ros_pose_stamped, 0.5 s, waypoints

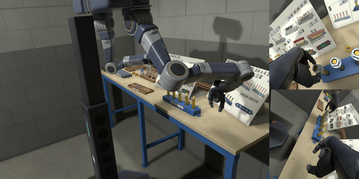R 376 -406 143, 0 0 -100, 14 99 0, 23, tips 16 20 124, 15 73 125, 7 43 74, -10 41 66, -21 39 60. L 439 53 128, 0 0 -100, -99 -17 0, 18, tips 15 -24 124, 16 -70 125, 6 -44 74, -10 -40 66, -21 -39 59. Base. Camera -357 -979 595, 43 83 -35, 87 -48 -8
right_pose: {position: {x: 0.3758, y: -0.4055, z: 0.1433}, orientation: {x: 0.069, y: 0.998, z: -0.002, w: 0.001}}
right_gripper: {position: 0.0233}
right_thumb: {thumb_x: 0.0155, thumb_y: 0.0199, thumb_z: 0.1241}
right_index: {index_x: 0.0151, index_y: 0.0730, index_z: 0.1253}
right_middle: {middle_x: 0.0066, middle_y: 0.0435, middle_z: 0.0738}
right_ring: {ring_x: -0.0101, ring_y: 0.0406, ring_z: 0.0660}
right_little: {little_x: -0.0214, little_y: 0.0389, little_z: 0.0597}
left_pose: {position: {x: 0.4392, y: 0.0530, z: 0.1284}, orientation: {x: -0.765, y: 0.644, z: -0.001, w: 0.002}}
left_gripper: {position: 0.0178}
left_thumb: {thumb_x: 0.0153, thumb_y: -0.0237, thumb_z: 0.1238}
left_index: {index_x: 0.0156, index_y: -0.0695, index_z: 0.1251}
left_middle: {middle_x: 0.0063, middle_y: -0.0435, middle_z: 0.0739}
left_ring: {ring_x: -0.0098, ring_y: -0.0401, ring_z: 0.0658}
left_little: {little_x: -0.0210, little_y: -0.0388, little_z: 0.0591}
base: {forward: 0.0000, left: 0.0000, turn_left: 0.000}

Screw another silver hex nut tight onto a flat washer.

right_pose: {position: {x: 0.3762, y: -0.4059, z: 0.1431}, orientation: {x: 0.069, y: 0.998, z: -0.003, w: 0.001}}
right_gripper: {position: 0.0231}
right_thumb: {thumb_x: 0.0156, thumb_y: 0.0199, thumb_z: 0.1241}
right_index: {index_x: 0.0154, index_y: 0.0729, index_z: 0.1253}
right_middle: {middle_x: 0.0066, middle_y: 0.0435, middle_z: 0.0739}
right_ring: {ring_x: -0.0101, ring_y: 0.0407, ring_z: 0.0659}
right_little: {little_x: -0.0213, little_y: 0.0389, little_z: 0.0597}
left_pose: {position: {x: 0.4390, y: 0.0527, z: 0.1280}, orientation: {x: -0.765, y: 0.644, z: 0.000, w: 0.002}}
left_gripper: {position: 0.0065}
left_thumb: {thumb_x: 0.0154, thumb_y: -0.0312, thumb_z: 0.1246}
left_index: {index_x: 0.0157, index_y: -0.0599, index_z: 0.1259}
left_middle: {middle_x: 0.0065, middle_y: -0.0437, middle_z: 0.0733}
left_ring: {ring_x: -0.0099, ring_y: -0.0409, ring_z: 0.0658}
left_little: {little_x: -0.0209, little_y: -0.0383, little_z: 0.0594}
base: {forward: -0.0001, left: 0.0001, turn_left: 0.000}
